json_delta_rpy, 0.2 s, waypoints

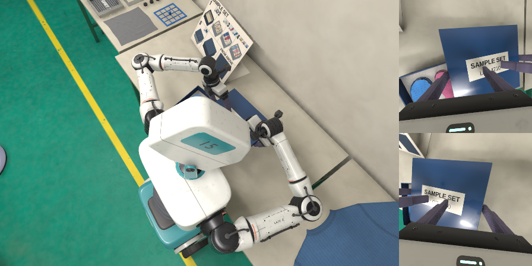R 413 71 171, 6 35 -93, 18 -93 -33, 106. L 383 257 174, 17 -31 -94, 11 -94 33, 106. Base. Camera -50 -234 1214, 23 37 -90, 86 -51 1

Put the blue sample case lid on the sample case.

{"right": {"position": {"x": -8.4, "y": 19.6, "z": 2.7}, "rotation": {"roll": 3.5, "pitch": 0.7, "yaw": 1.0}, "grip": 0.78}, "left": {"position": {"x": -4.9, "y": -6.5, "z": 1.8}, "rotation": {"roll": -3.0, "pitch": -0.6, "yaw": -0.6}, "grip": 0.78}, "base": {"forward": -0.1, "left": 0.0, "turn_left": 0.0}}
